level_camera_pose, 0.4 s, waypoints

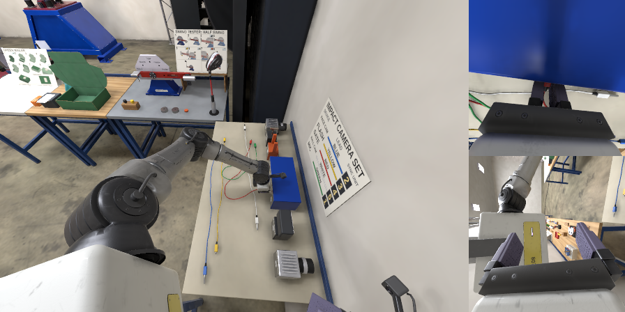R 140 390 -32, -84 19 51, 31 94 16, 94. L 155 809 420, 21 98 -1, -7 1 -100, 13. Base. Head 69 52. Camera 1664, 0 78 62, 100 0 0
R535597242416519551531594516094 L539702355521598499493501400013 B500500500 E500500

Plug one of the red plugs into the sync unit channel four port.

L540702355521598499494501400000 E499500
